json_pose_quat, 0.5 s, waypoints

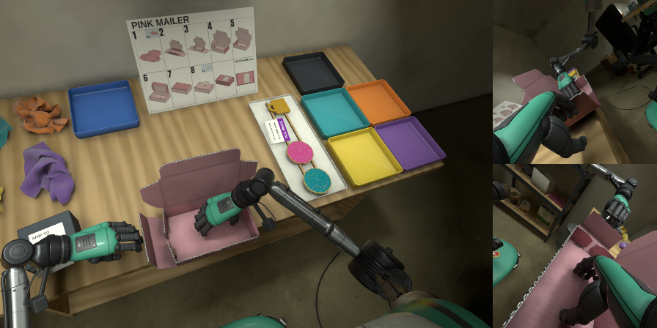R 454 -30 817, 1 1 -100, -1 100 1, 72, tips 15 3 124, 21 90 125, 4 91 125, -12 91 122, -28 93 108. L 443 213 875, 0 -42 -91, 0 91 -42, 44, tips 15 -18 124, 21 -76 125, 4 -76 125, -13 -77 122, -27 -79 109. Base. Camera 182 103 1654, 45 -29 -84, -35 -93 13
{"right": {"position": [0.454, -0.030, 0.817], "rotation": [0.003, -0.005, 1.000, 0.005], "gripper": 0.072, "thumb": [0.015, 0.003, 0.124], "index": [0.021, 0.090, 0.125], "middle": [0.004, 0.091, 0.125], "ring": [-0.012, 0.091, 0.122], "little": [-0.028, 0.093, 0.108]}, "left": {"position": [0.443, 0.213, 0.875], "rotation": [0.002, 0.000, 0.976, -0.216], "gripper": 0.044, "thumb": [0.015, -0.018, 0.124], "index": [0.021, -0.076, 0.125], "middle": [0.004, -0.076, 0.125], "ring": [-0.013, -0.077, 0.122], "little": [-0.027, -0.079, 0.109]}, "base": [0.000, 0.000, 0.000]}

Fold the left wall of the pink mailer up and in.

{"right": {"position": [0.453, -0.030, 0.810], "rotation": [0.000, -0.004, 1.000, 0.008], "gripper": 0.070, "thumb": [0.017, 0.006, 0.125], "index": [0.021, 0.091, 0.125], "middle": [0.003, 0.093, 0.126], "little": [-0.028, 0.092, 0.108]}, "left": {"position": [0.444, 0.184, 0.872], "rotation": [0.001, -0.001, 0.976, -0.217], "thumb": [0.015, -0.017, 0.124], "middle": [0.004, -0.077, 0.125], "ring": [-0.013, -0.076, 0.122], "little": [-0.027, -0.078, 0.109]}}
